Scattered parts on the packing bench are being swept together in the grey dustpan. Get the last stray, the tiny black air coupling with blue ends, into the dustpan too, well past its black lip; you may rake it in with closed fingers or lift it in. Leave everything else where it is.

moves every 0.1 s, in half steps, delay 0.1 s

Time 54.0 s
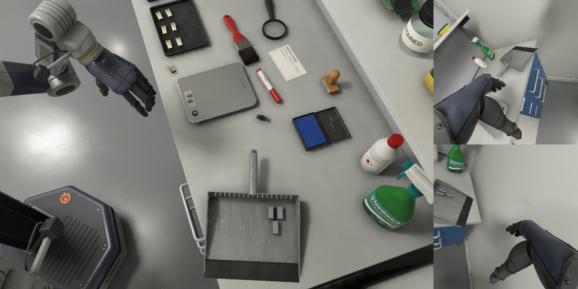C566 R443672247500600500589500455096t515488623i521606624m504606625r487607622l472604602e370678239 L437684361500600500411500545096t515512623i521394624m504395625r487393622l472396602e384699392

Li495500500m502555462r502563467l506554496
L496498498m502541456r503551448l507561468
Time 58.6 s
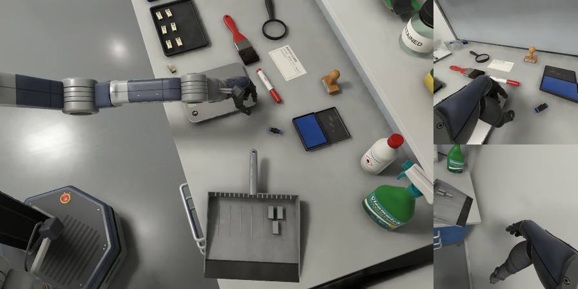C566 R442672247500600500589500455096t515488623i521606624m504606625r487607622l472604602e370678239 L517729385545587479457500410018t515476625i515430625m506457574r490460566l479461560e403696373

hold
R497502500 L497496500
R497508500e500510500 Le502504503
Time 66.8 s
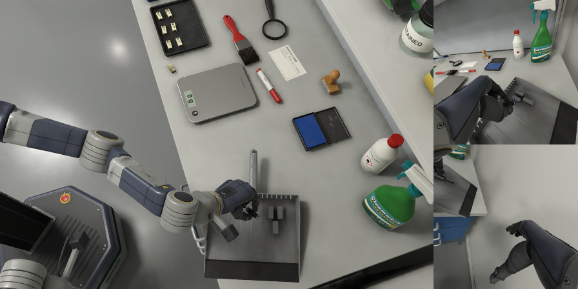C566 R442700246500600500589500455096t515488623i521606624m504606625r487607622l472604602e370705239 L512720300536591481438509422001t515464625i516441626m506455564r490457557l478459552e419703336

L487562467
L491554482
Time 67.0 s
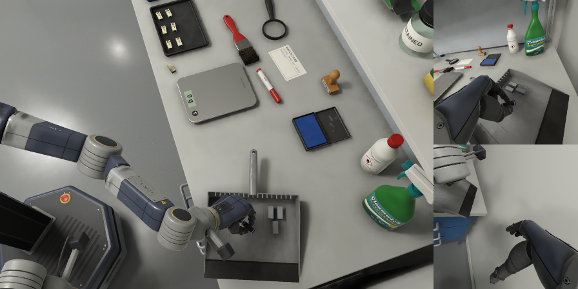C566 R442700246500600500589500455096t515488623i521606624m504606625r487607622l472604602e370705239 L511728294535592481436509424001t515464625i516441626m506455564r490457557l478459552e418705334

L494540492
L496526495
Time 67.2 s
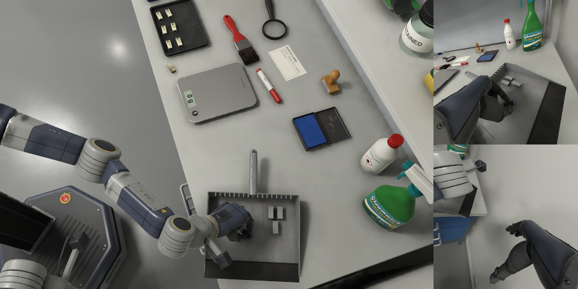C566 R442700246500600500589500455096t515488623i521606624m504606625r487607622l472604602e370705239 L510735292534592481436508424001t515464625i516441626m506455564r490457557l478459552e417707332

L497512500
hold
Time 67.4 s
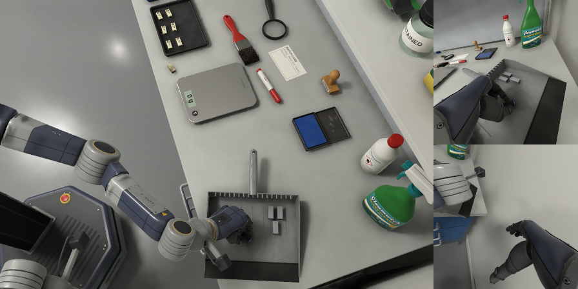C566 R442700247500600500589500455096t515488623i521606624m504606625r487607622l472604602e370705239 L510738291534592481435508424001t515464625i516441626m506455564r490457557l478459552e416708332

Li501509497
Lr500500499
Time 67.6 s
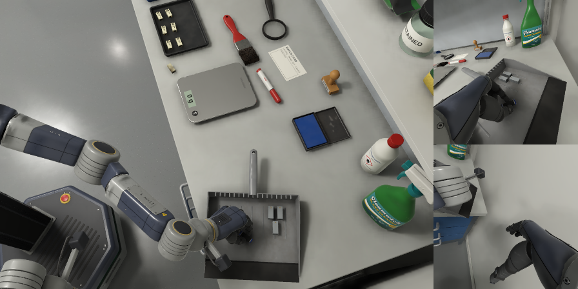C566 R442700247500600500589500455096t515488623i521606624m504606625r487607622l472604602e370705239 L510738291535592481435508424001t516464625i516441626m506455564r490457557l478459552e416708332

Lt500495498i501506498
L498502501t500498499i500502499r499500500
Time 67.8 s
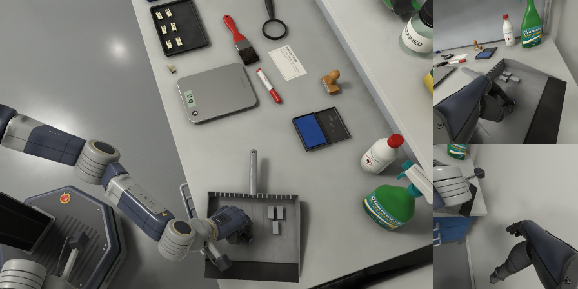C566 R442700246500600500589500455096t515488623i521606624m504606625r487607622l472604602e370705239 L510738291535592481435508424001t516464625i516441626m506455564r490457557l478459552e416708332

Lt500501500i500499500r500500501
L497500500t500502500i500498500
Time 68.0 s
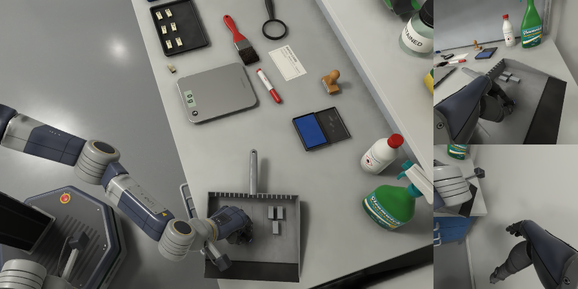C566 R442700246500600500589500455096t515488623i521606624m504606625r487607622l472604602e370705239 L510738291535592481435508424002t516465624i516441626m506455564r490457556l478459552e416708332

L497494500t500504500i500497500
L497478500t500505501i500496500
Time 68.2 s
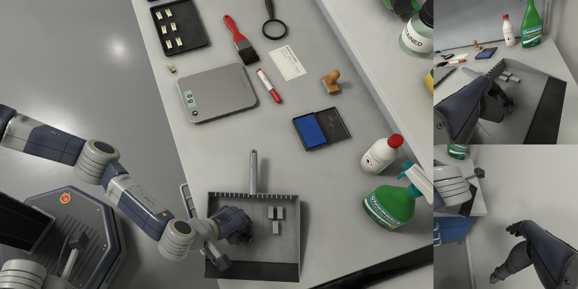C566 R442700246500600500589500455096t515488623i521606624m504606625r487607622l472604602e370705239 L510738291535592481435508424003t516465624i516439626m506455564r490457557l478459552e416708332

L496456501502500499500t499509500i499493500m500500502r500502503l500500502
L492430503t499507500i499495500m500503505r500501504l500500503
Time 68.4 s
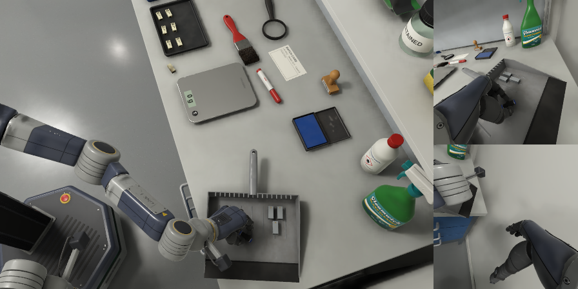C566 R443700246500600500589500455096t515488623i521606624m504606625r487607622l472604602e370705239 L510737291534592481435508424007t516468624i516437626m506455564r490457557l478459552e416707332

L490412503m500501504r500500504l501501503
L485408504t500501500m500502505r500500504l502503504
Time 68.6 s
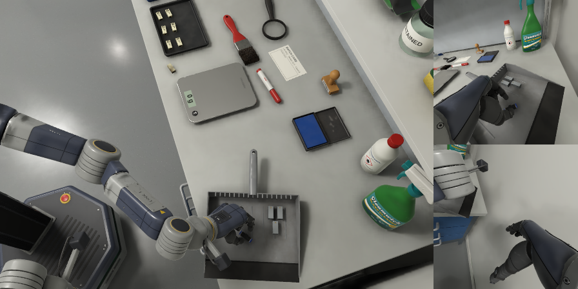C566 R442700246500600500589500455096t515488623i521606624m504606625r487607622l472604602e370705239 L509730291535592481435509424014t515473624i515433626m507456566r490459560l478459553e417705332

L482418506m500501504r500500503l501502504e515468504
L480436507
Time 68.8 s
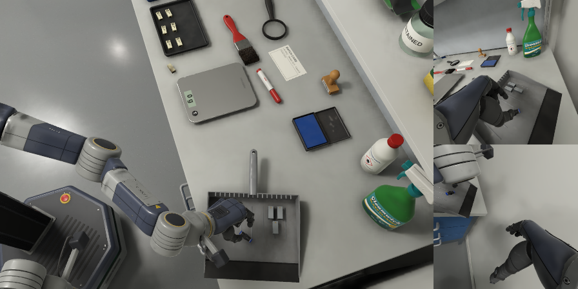C566 R442700247500600500589500455096t515488623i521606624m504606625r487607622l472604602e370705239 L508719292535592481435509424015t515474624i515432626m507457569r490458562l479460556e418702332

L482456506m500500502r500500502
L488478504m500499502l500500502
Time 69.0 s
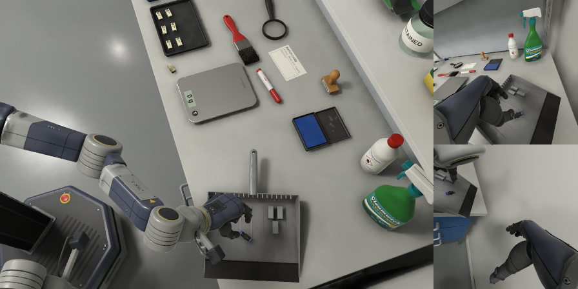C566 R442700246500600500589500455096t515488623i521606624m504606625r487607622l472604602e370706239 L506712292535592481436509424014t515474624i515432626m507458571r490458564l479461558e420700333

L496492501r500501501
L497498500r500501501
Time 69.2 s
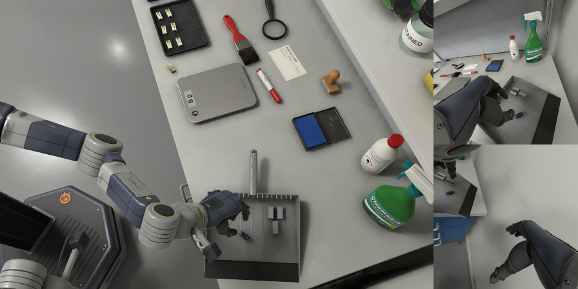C566 R442700247500600500589500455096t515488623i521606624m504606625r487607622l472604602e370705239 L505709293535592481435509424014t515474624i515432626m507458572r490459565l479461559e420699333

Lm500499501
hold
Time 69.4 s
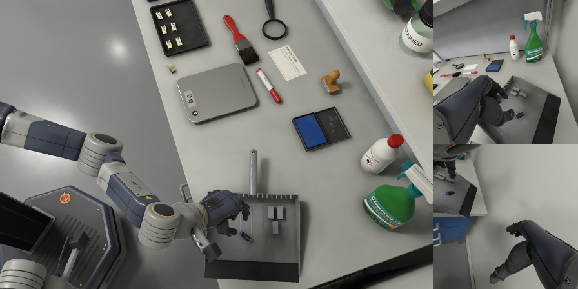C566 R442700246500600500589500455096t515488623i521606624m504606625r487607622l472604602e370705239 L505709293535592481435509424014t515474624i515432626m507457573r490459565l478461560e420699333

hold
Lm499500501
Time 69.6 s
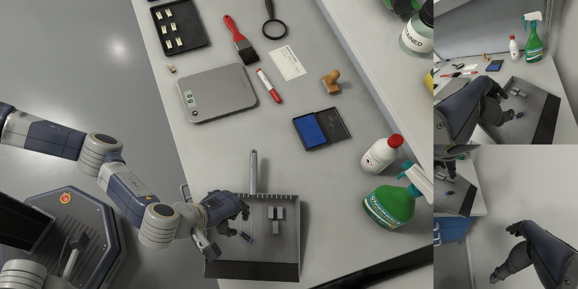C566 R442700246500600500589500455096t515488623i521606624m504606625r487607622l472604602e370705239 L505709293535592481435509424015t515474624i515432626m507457573r490459566l478461560e420699333

hold
hold
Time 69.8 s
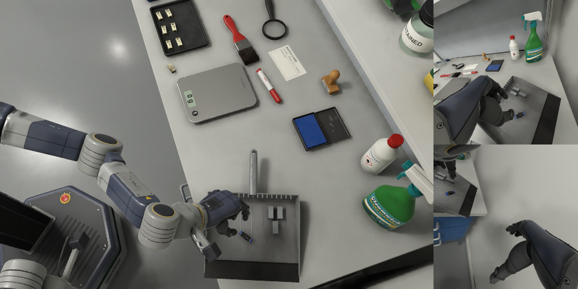C566 R442700247500600500589500455096t515488623i521606624m504606625r487607622l472604602e370705239 L505709293535592481435509424015t515474624i515432626m507457574r490459566l478461560e420699333

hold
hold
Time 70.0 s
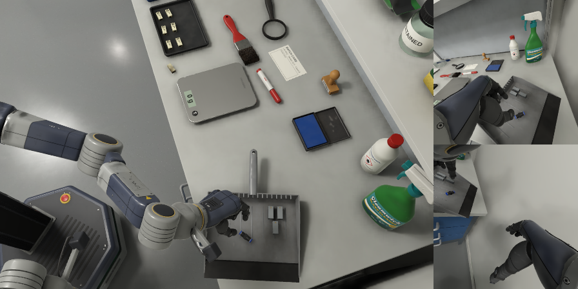C566 R442700247500600500589500455096t515488623i521606624m504606625r487607622l472604602e370705239 L505709293535592481435509424015t515474624i515432626m506457574r490459566l478461560e420699333

done
